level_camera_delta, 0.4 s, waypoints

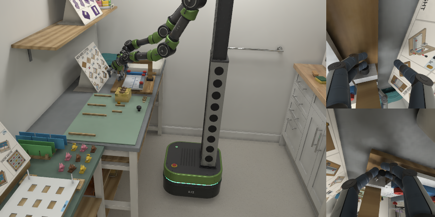R -314 901 2382, 3 88 -47, 93 15 34, 7, tips 0 -12 145, 12 8 145, -12 15 147. L -352 893 2238, -23 93 29, -96 -26 10, 60, tips 0 39 145, 12 -37 147, -12 -38 147. Base. Camera 949, 1 46 89, 100 -3 0

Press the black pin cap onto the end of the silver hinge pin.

R500500484500500500493t500502500i500502501m500494498 L500500502501500499501t500500500i500500500m500500500 B500501500
